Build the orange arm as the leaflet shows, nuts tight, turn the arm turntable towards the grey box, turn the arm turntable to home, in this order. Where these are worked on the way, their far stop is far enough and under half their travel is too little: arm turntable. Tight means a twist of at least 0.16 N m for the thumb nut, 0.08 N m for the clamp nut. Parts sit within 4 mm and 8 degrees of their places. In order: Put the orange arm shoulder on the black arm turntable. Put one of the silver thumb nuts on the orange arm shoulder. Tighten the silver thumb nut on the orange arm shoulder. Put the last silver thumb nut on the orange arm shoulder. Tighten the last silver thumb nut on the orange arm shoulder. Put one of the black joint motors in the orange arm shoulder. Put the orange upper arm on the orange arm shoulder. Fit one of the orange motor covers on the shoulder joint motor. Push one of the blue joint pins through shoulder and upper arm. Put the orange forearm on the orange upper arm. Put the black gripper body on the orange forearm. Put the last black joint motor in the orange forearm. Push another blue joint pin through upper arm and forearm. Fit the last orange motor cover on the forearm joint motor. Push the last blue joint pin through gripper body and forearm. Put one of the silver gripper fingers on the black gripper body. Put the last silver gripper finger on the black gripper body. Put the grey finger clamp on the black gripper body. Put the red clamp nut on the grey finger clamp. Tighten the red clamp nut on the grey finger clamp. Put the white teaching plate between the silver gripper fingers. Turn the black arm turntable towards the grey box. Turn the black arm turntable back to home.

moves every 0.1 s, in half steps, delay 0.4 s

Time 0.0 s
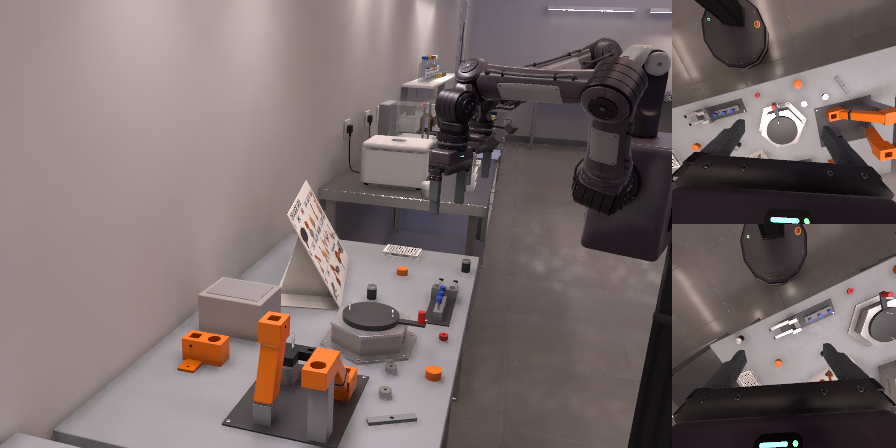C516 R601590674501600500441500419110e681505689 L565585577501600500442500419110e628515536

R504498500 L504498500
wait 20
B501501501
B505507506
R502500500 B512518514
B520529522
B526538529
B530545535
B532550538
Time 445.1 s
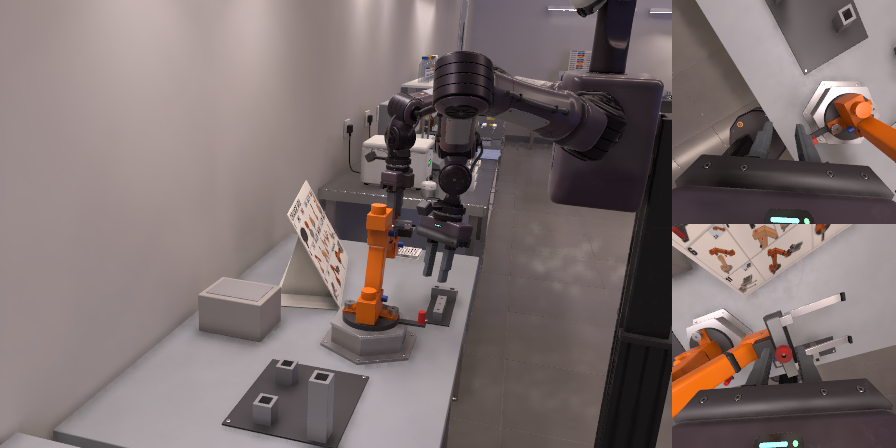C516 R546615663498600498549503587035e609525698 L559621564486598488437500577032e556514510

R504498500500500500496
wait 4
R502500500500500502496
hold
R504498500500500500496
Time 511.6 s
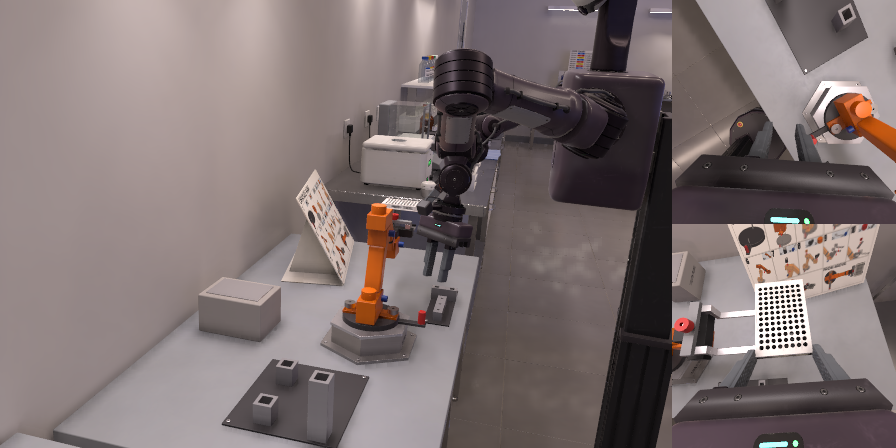C516 R570616696443581511527506596080e675535719 L559621564486598488437500577032e555513511

R493514465
R496512478
R499506488
hold
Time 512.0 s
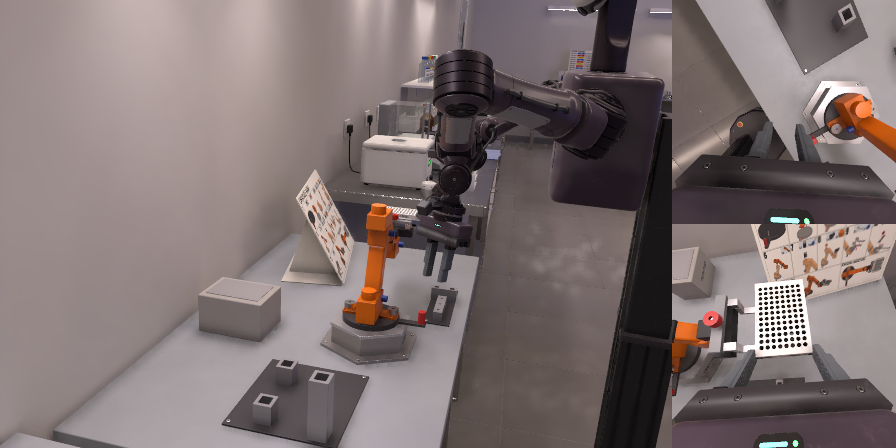C516 R566619683443581511527506596080e662536720 L559621564486598488437500577032e556513511

hold
hold
hold
R502500500
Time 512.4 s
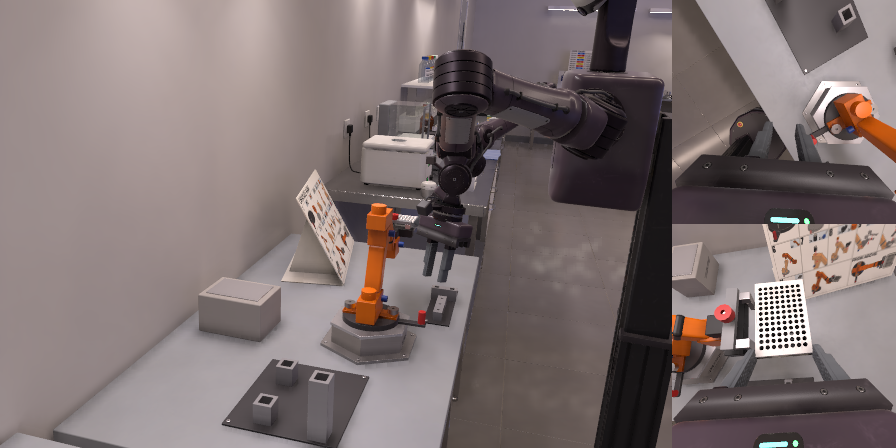C516 R565622677443581511527506596080e656537720 L559621564486598488437500577032e556513511

R504500500
hold
hold
hold
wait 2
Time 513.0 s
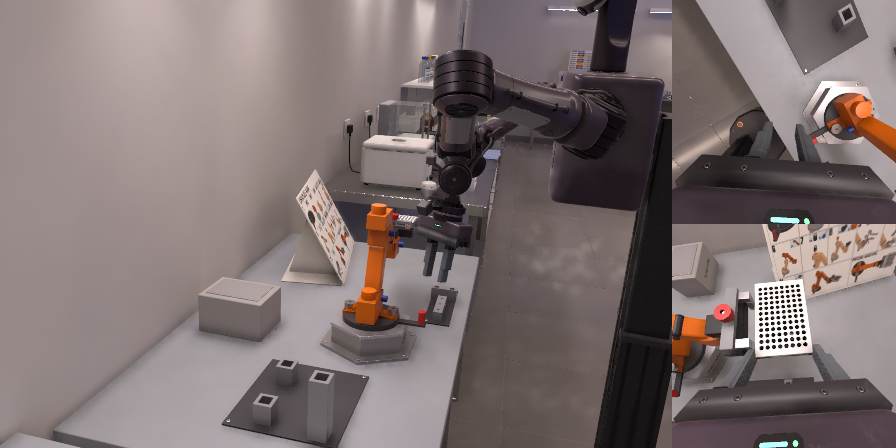C516 R565622677443581511527506596080e657537720 L559621564486598488436500577032e556513511

R500500496
hold
R500500496
R500500496
R502500494
R502500494500498502500
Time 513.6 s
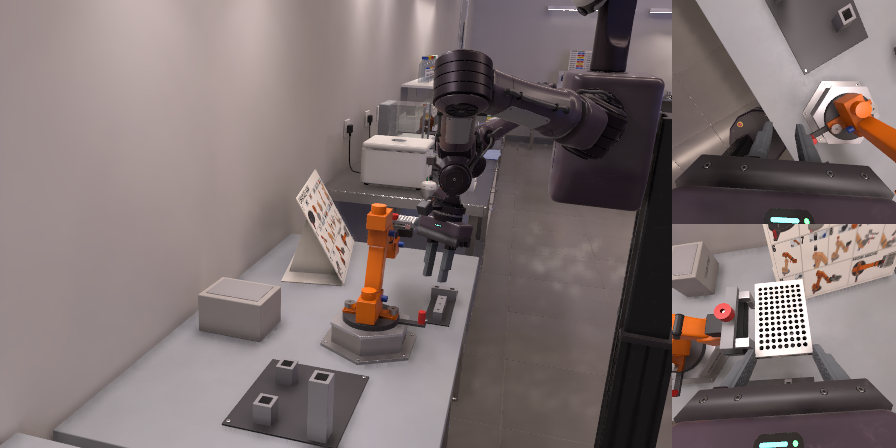C516 R565622677443581511527506596080e656537720 L559621564486598488436500577032e556513511

hold
R502502498
hold
R500502496
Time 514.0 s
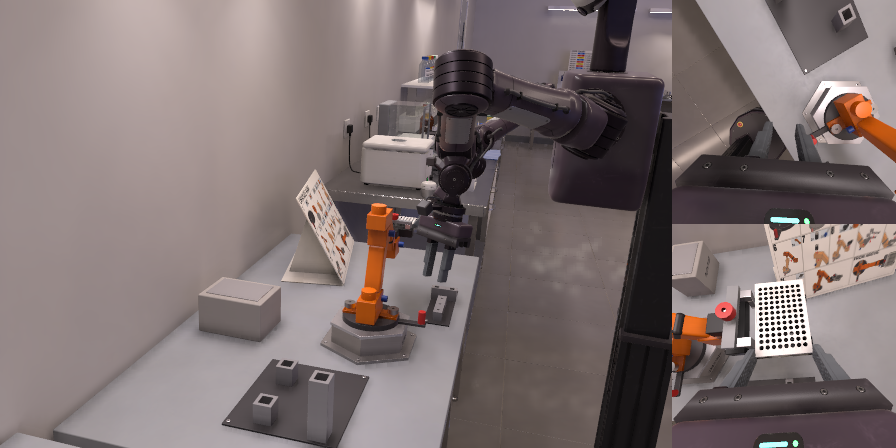C516 R565623676443581511527506596080e656538720 L559621564486598488437500577032e556513511

R502504496
R502504498
R502502500
R502502500
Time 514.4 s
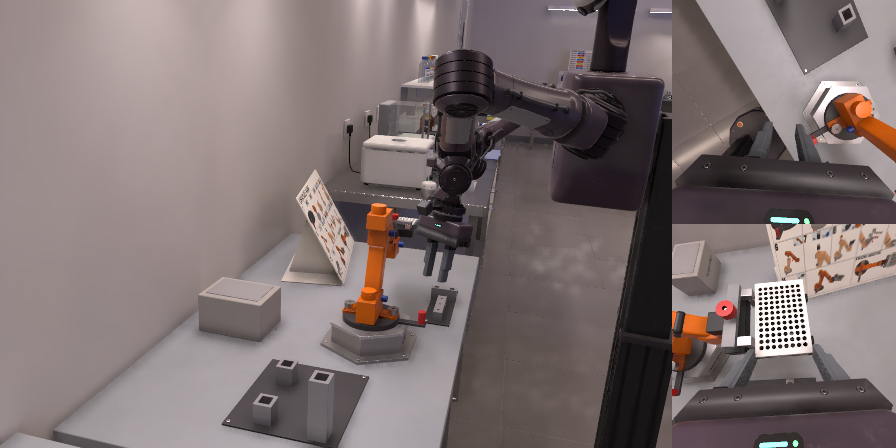C516 R565623676442581511526506596080e656538720 L559621564486598488437500577032e556513511

R502504498
hold
R502502498
R502502498
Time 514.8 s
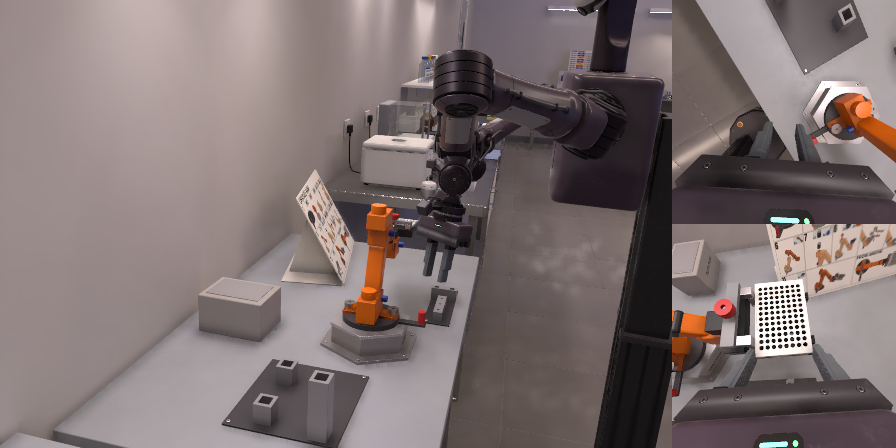C516 R565625676442581510526506596080e656538720 L559621564486598488437500577032e556513511

R502502498
R502502498
hold
hold
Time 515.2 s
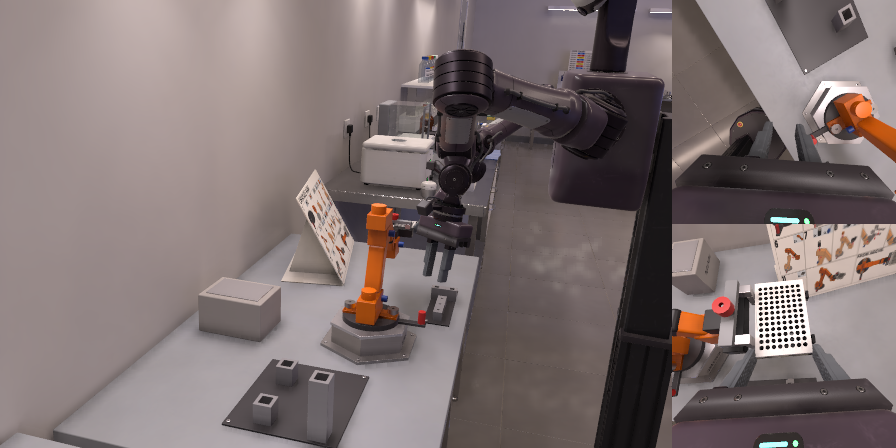C516 R565626676442581511526506596080e655539720 L559621564486598488437500577032e556513511

R502500500
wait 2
R502500498500500500514
R502500498500500500507
hold
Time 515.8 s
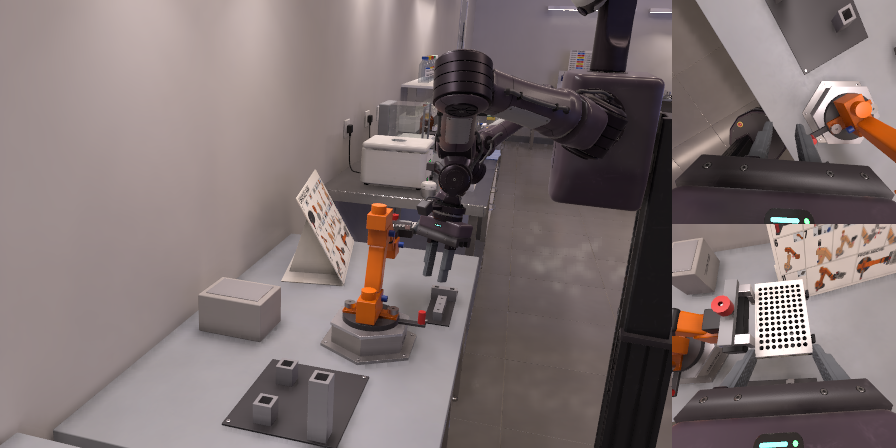C516 R565626676442581510526506596080e655539720 L559621564486598488437500577032e556513511

hold
hold
R500498498
hold
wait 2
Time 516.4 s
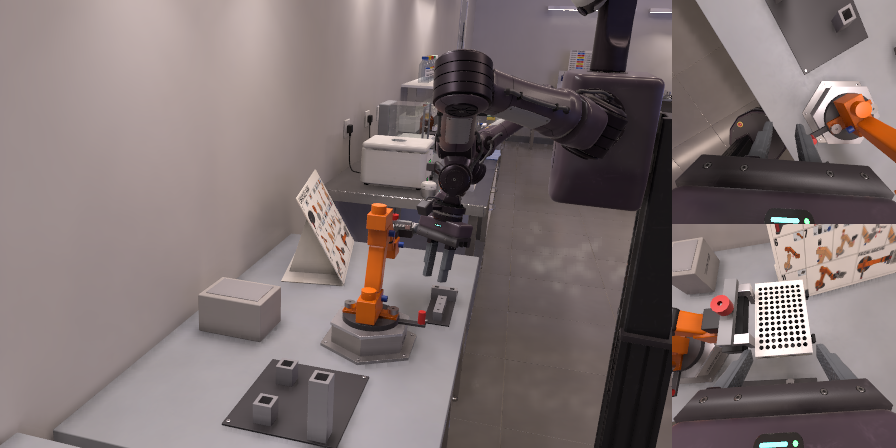C516 R565626676442581510526506596094e656539720 L559621564486598488437500577032e556513511

R504498498
R508496499
R512496499
R512496497502502500500
R512496497
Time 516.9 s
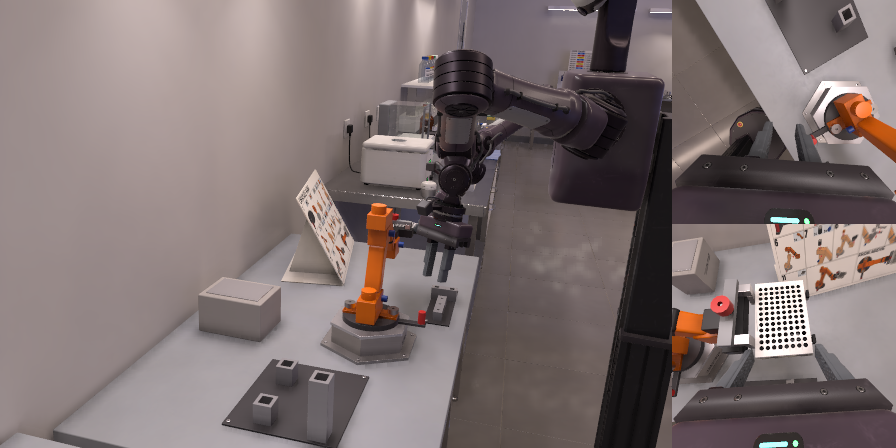C516 R565626676442581510526506596087e655539720 L559621564486598488437500577032e556513511

R510494497
R510492497
R510492497
R510492497
